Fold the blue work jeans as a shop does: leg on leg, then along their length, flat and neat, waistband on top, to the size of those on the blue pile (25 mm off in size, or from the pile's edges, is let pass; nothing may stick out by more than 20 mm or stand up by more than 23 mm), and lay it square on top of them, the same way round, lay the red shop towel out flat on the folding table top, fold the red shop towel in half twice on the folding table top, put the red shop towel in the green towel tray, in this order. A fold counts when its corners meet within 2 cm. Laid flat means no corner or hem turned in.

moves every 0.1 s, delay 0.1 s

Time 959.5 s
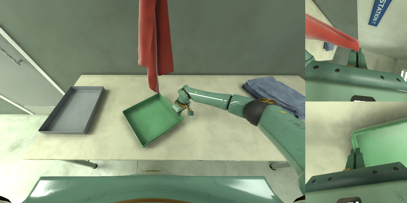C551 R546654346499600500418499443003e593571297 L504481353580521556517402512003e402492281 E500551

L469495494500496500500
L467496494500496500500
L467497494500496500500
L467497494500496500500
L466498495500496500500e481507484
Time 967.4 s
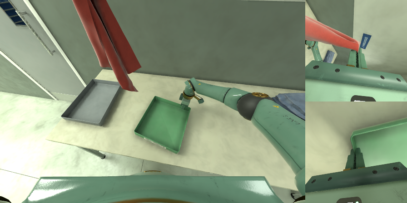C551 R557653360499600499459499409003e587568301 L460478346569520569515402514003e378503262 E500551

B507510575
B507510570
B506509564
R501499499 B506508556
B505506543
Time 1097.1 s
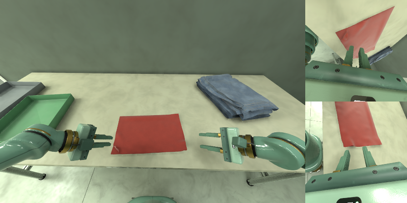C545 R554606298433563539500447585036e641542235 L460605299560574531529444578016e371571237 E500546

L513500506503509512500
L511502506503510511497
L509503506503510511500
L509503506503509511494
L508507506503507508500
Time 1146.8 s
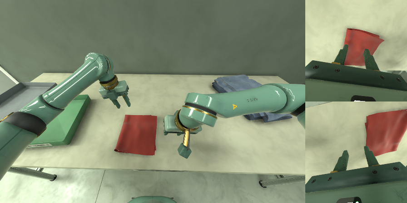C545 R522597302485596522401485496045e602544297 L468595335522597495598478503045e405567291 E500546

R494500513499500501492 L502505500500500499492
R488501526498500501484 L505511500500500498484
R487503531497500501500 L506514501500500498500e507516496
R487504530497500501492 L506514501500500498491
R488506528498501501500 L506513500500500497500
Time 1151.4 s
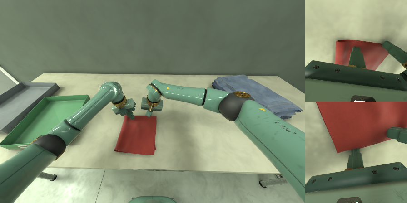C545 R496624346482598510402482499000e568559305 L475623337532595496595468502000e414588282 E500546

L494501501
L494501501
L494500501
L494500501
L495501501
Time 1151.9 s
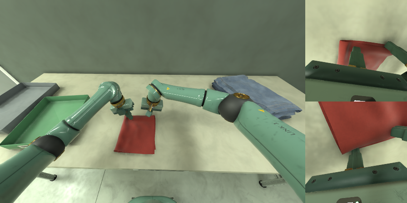C545 R496624346482598510402482499000e568561305 L472624338531595495595469503000e413588282 E500546

hold
hold
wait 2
L497500501
L495500501
L495501501
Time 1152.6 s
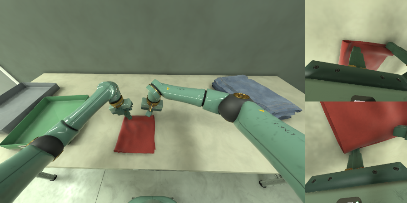C545 R496624346482598510402482499000e568561305 L470623338531595495595469503000e412588281 E500546

L495501501
L494501501
L493501500
L494501500
L495501500
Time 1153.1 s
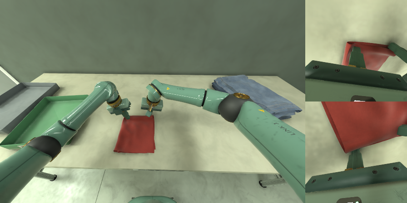C545 R496624346482598510402482499000e568561305 L467624338531595495595469503000e410588280 E500546

hold
hold
hold
L497501500
L495501500
L494501501
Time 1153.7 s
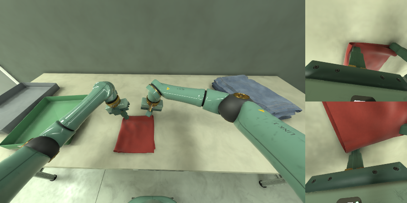C545 R496624346482598511402482499000e568561305 L466624338531595495595469503000e409588280 E500546

L493501502
L492501501
L492501501
L492502501
L491502501
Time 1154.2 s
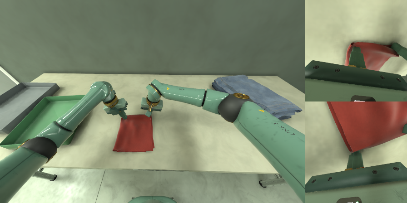C545 R495624346481598511402482499000e568561305 L464623338532595495595468502000e408587279 E500546

L490503500
L493501500
hold
hold
hold
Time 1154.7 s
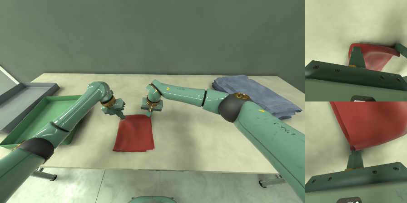C545 R496624346482598511402482499000e568561305 L460624338531595495595469503000e407587279 E500546

L500502501
L500503501
L500504500
hold
L500505500500500500500
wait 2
R501492500
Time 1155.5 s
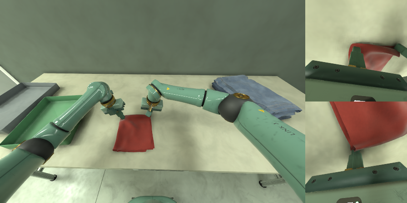C545 R496624346482598511402482499000e568561305 L460624338531595496595469502000e407587279 E500546

R502477500
R503471498502500500500
R505476492504501500500
R510481483506501501500
R515485475506501501500
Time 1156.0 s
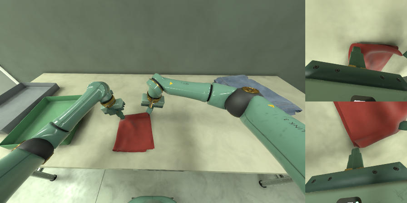C545 R498613344482597515402482499000e575554305 L460624338531595496595469502000e406587278 E500546

R516490470506502500500
R514494469506502500500 L500505500
R511498470507501500500e520503494
R509501471507501500500
R508502472507501501500
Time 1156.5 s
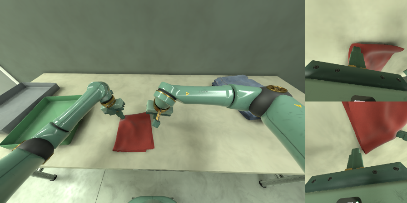C545 R505609328481594528402481499000e587553303 L460624338532595496595469502000e406587278 E500546

R508502473507501501500
R507504472507502500500e505494499
R506506472506502500500e499486503
R505508471507501500500e492478507
R503510470507501501500e473454513
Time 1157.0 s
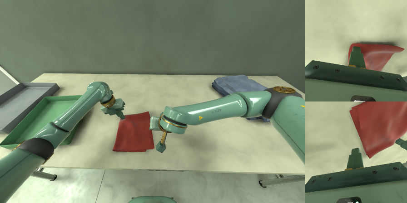C545 R509611313481589541402479499000e589549303 L460624338532595496595469502000e407587279 E500546

R501511472506501501500e447428515
R501511477504501500500e416410505
R503509485502501499500e401414488
R506505494e425440479
R505501499499502499500
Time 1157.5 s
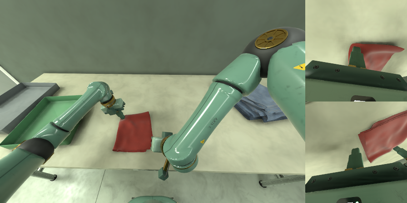C545 R511617301480584550402479497000e551511302 L460624338532595496595468502000e407588279 E500546

hold
hold
hold
hold
R499501500
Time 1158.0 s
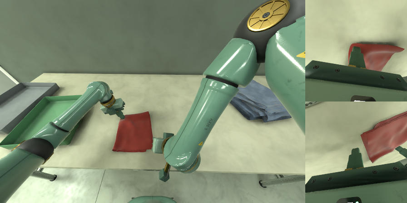C545 R511616301481585549402479499000e549509301 L460624338531595496595469502000e407587278 E500546

R498501501
hold
hold
hold
R500500500 L500496499
L501487499
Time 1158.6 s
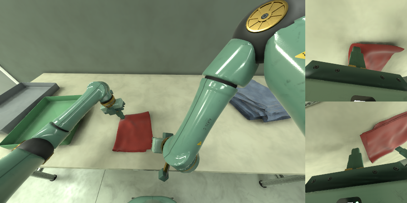C545 R511616301481585549402479499000e549510301 L460624338531595496595469502000e406587278 E500546

L504481500
L507480499
L512482499
L517483500
L522486498
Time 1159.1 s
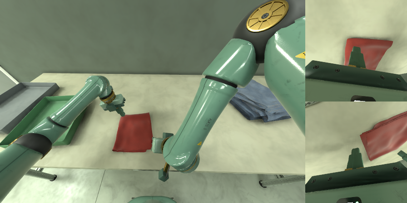C545 R511616301481585549402479499000e549509301 L464615338531595496595469503000e407582283 E500546

L523488497
L515494497
Le505502500
L500500499
hold
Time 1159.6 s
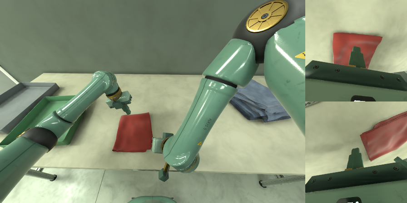C545 R511617301481585549402479499000e549510301 L471611337531595496595469503000e410582285 E500546

hold
B493504500
B482509499
B471515499
B463520499
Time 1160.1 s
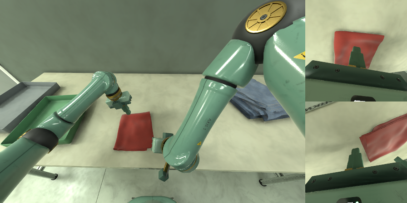C545 R511617301481585549402479499000e548510298 L471611337531595495595469503000e409581282 E500546

B458523499
B456523499
B459521499
B466518499
B477512499
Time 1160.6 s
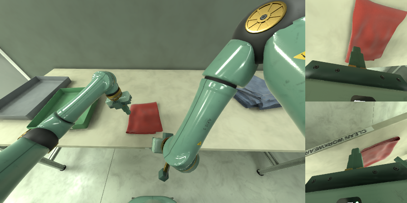C545 R511617301481585549402479499000e548510300 L471611337531595496595469502000e409582284 E500546

B489506500
hold
hold
hold
hold
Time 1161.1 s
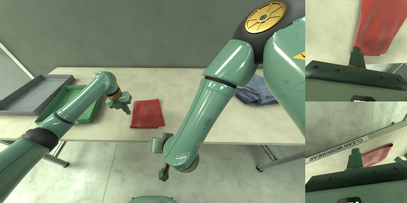C545 R511617301481585549402479499000e549510300 L471611337531595495595469503000e410582285 E500546

R506494510495499496514e515488497 L502499501500500501514
R511489520490499492510e530481496 L505499502500500502510
R513487523487499490500e531480494 L507499502500500503500
R513489518487499491500e524485494 L506499501501500503504
R510491511489502498500e527495497 L505500502
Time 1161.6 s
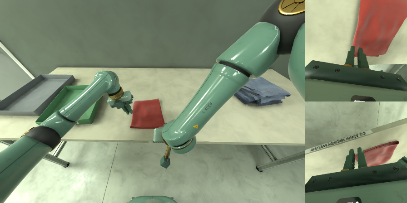C545 R515613309491593536400491500010e560503299 L473611338528596495596472503010e412581287 E500546

R510493505492505504503e536504501 L505499503501500502506
R511495502494508507500e543513503 L505500502500501503500
R511496502495510509504e546518501 L505499501500501503505
R510498502496511510500e547521499 L505500501500500503500
R510498502496511511506e546524496 L505500502501500502504
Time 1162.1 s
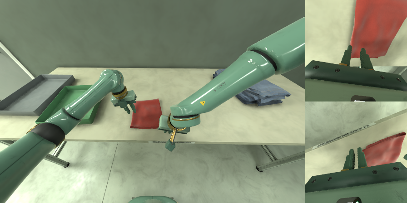C545 R521609311486596525403482513013e582508299 L476611339524597496597476502024e415579290 E500546

R511497501496512511500e546523493 L505499501501500502500
R512498500496511511500e544524489 L505500500500500503505
R512499501496511511500e543525486 L505500501500500503500
R512498502496511511500e541525483 L505499502500500503505
R512498501496511511500 L505499501
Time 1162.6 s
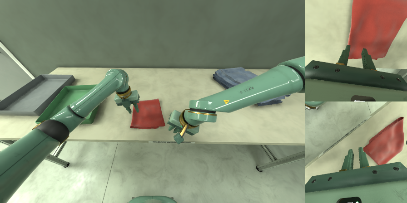C545 R527609313471593522413465535016e605522293 L478612340519598496598481502038e419578291 E500546

R512498500496511511503 L504499501501500502504
R511498500496511511500 L504500501501500503500
R510498500496511511500 L504500501500500503505
R510498501495511511500 L504499501500500502500
R510499501495510510503e522515479 L504499502501500502505
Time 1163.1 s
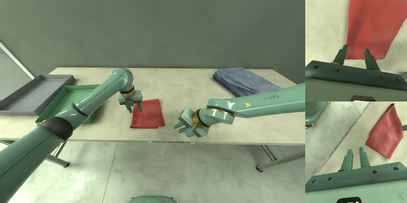C545 R533608313457588522431453554019e620529283 L481612341515599497599486502047e422577293 E500546

R511498501496510510500 L505500501501500503500
R511498500497511511500 L505500500500501503504
R511499498500509512500 L505500500500501502500
R511500497503508513505 L504499501500500502500
R511501494505508514500 L505499501
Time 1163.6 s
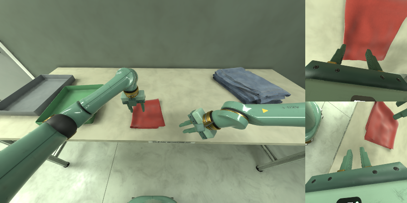C545 R539608313445579527452443567027e631538269 L483612342510599497599490501056e425576295 E500546

R511502490505508514500 L505500500501500502505
R512503486505507513500 L505502500
R512504485505507513504 L504502501500500501500
R509504487504506511500 L503502501500500501500
R506504489503505509500 L503501500
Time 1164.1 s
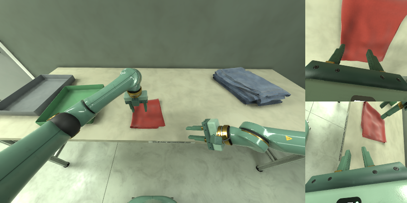C545 R546610307432561542478429567031e638546250 L486613343507600497600493501061e428575296 E500546

R504503490503504508500 L503501500500500501500
R504503491502503506500 L502502500500500501505
Re502509486
L500500500500500500497
Re500507494
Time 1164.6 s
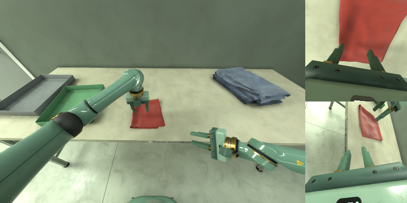C545 R548612304429552547488425566031e640550243 L487614343506600498600494501066e429575296 E500546

R500499500501500500500
R500500498e500506495
hold
Re500507495
hold
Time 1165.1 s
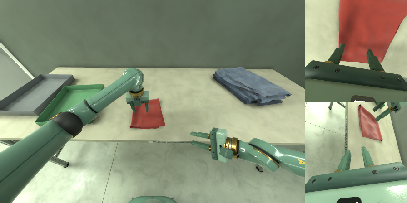C545 R548611303429552547488425565031e640552239 L487613342506600497600494501063e429575296 E500546

Re499508493
Re498509492
Re498510491
Re498510492
Re498512491
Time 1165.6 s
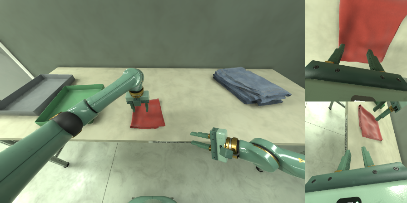C545 R547611303429552547488425565031e639557236 L487613343506600498600494501063e429575296 E500546

Re497514489
Re496517487
R500501498501501502505e495515485 L500500500500500500506
R501504492503503506500 L502502500500500501500
R502506487507504508500 L504503500
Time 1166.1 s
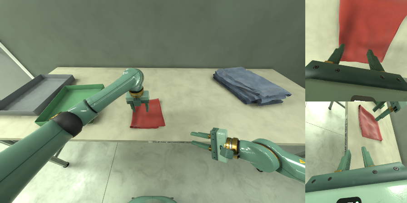C545 R548612303428550549491424564036e638563229 L487614343506600497600494501069e430575296 E500546

R499509485511501507500 L504505499501500502500
R495511486515499504503 L504506499
R492514485516498502500 L503506500500500502500
R489516483516497502500 L503506500500500502504
R485518482515497502500 L503505501
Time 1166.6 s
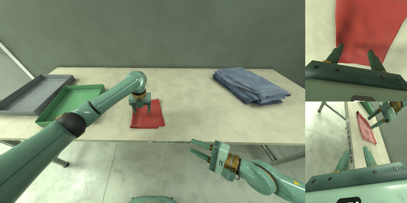C545 R546618295424531558498411545039e635568222 L489617343503600498600497501070e433576296 E500546

R482520481515497502505 L504506501500501501500
R479522481515497502500 L504506500
R481519484513497502500 L504505500501500501500
R489511491507498501500 L502503500
L500501500500500501505
